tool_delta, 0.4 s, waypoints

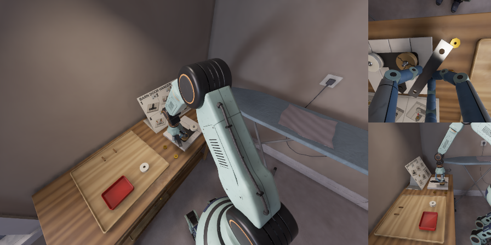R -49 686 464, 6 100 4, -95 7 -29, 17, tips 0 -25 146, 8 10 142, -8 10 142. Base. Camera 790, 0 75 66, 100 0 0

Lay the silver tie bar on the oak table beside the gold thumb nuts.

R532552501503497446485t500517492i494491496m505492496 B500500500
